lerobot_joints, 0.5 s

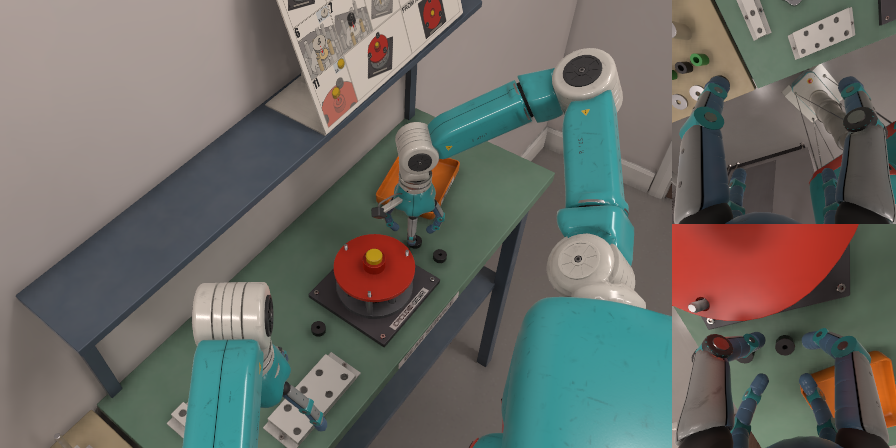R joints 63 106 -83 114 -82 64 -77, 330 -519 67, 0 0 -100, 13 -99 0, 53, tips 0 -34 123, 33 0 123, 0 33 123, -33 0 123. L joints 116 32 -74 81 -63 97 -15, 418 17 323, 0 0 -100, 0 -100 0, 126, tips 0 73 123, 73 0 123, 0 -73 123, -73 0 123. Torso joints 457. Camera 197 328 1100, 21 -61 -77, -96 -27 -5
{"right_j1.pos": 62.6, "right_j2.pos": 106.3, "right_j3.pos": -82.8, "right_j4.pos": 114.0, "right_j5.pos": -82.4, "right_j6.pos": 63.9, "right_j7.pos": -77.3, "right_grip.pos": 42, "right_thumb_x.pos": 0.0, "right_thumb_y.pos": -33.5, "right_thumb_z.pos": 122.9, "right_index_x.pos": 32.7, "right_index_y.pos": 0.0, "right_index_z.pos": 123.2, "right_middle_x.pos": 0.0, "right_middle_y.pos": 32.5, "right_middle_z.pos": 122.9, "right_ring_x.pos": -32.8, "right_ring_y.pos": 0.0, "right_ring_z.pos": 122.9, "left_j1.pos": 115.5, "left_j2.pos": 32.4, "left_j3.pos": -74.4, "left_j4.pos": 80.9, "left_j5.pos": -63.5, "left_j6.pos": 97.5, "left_j7.pos": -14.7, "left_grip.pos": 100, "left_thumb_x.pos": 0.0, "left_thumb_y.pos": 72.7, "left_thumb_z.pos": 123.1, "left_index_x.pos": 72.8, "left_index_y.pos": 0.0, "left_index_z.pos": 123.1, "left_middle_x.pos": 0.0, "left_middle_y.pos": -72.8, "left_middle_z.pos": 123.1, "left_ring_x.pos": -72.8, "left_ring_y.pos": 0.0, "left_ring_z.pos": 123.1, "t1.pos": 457.0}

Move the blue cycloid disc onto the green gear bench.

{"right_j1.pos": 71.6, "right_j2.pos": 100.7, "right_j3.pos": -73.4, "right_j4.pos": 118.5, "right_j5.pos": -78.8, "right_j6.pos": 79.0, "right_j7.pos": -53.1, "right_grip.pos": 43, "right_thumb_x.pos": 0.0, "right_thumb_y.pos": -33.3, "right_thumb_z.pos": 122.6, "right_index_x.pos": 34.1, "right_index_y.pos": 0.0, "right_index_z.pos": 123.2, "right_middle_x.pos": 0.0, "right_middle_y.pos": 33.6, "right_middle_z.pos": 123.0, "right_ring_x.pos": -33.8, "right_ring_y.pos": 0.0, "right_ring_z.pos": 122.9, "left_j1.pos": 115.5, "left_j2.pos": 32.4, "left_j3.pos": -74.4, "left_j4.pos": 80.9, "left_j5.pos": -63.5, "left_j6.pos": 97.5, "left_j7.pos": -14.7, "left_grip.pos": 100, "left_thumb_x.pos": 0.0, "left_thumb_y.pos": 72.7, "left_thumb_z.pos": 123.1, "left_index_x.pos": 72.8, "left_index_y.pos": 0.0, "left_index_z.pos": 123.1, "left_middle_x.pos": 0.0, "left_middle_y.pos": -72.8, "left_middle_z.pos": 123.1, "left_ring_x.pos": -72.8, "left_ring_y.pos": 0.0, "left_ring_z.pos": 123.1, "t1.pos": 457.0}
